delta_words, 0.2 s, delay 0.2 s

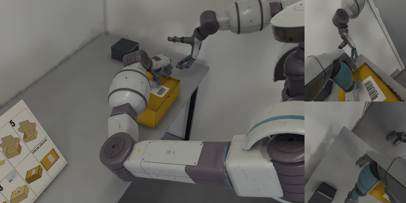R 152 861 1398, -82 45 36, 40 89 -21, 119, tips 21 -14 152, 30 128 154, 6 130 155. L 84 885 1209, 14 95 29, -59 32 -75, 34, tips 22 -32 153, 30 -86 155, 6 -86 155. Base. Camera 1810, 3 65 76, 100 -4 0

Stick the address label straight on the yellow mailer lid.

R left 1 down 1 away 1 tipaway 0t500500501i500502500m500500500 L left 20 down 3 away 9 tipaway 0 open 9t494509500i500500500m500500500 B500500500
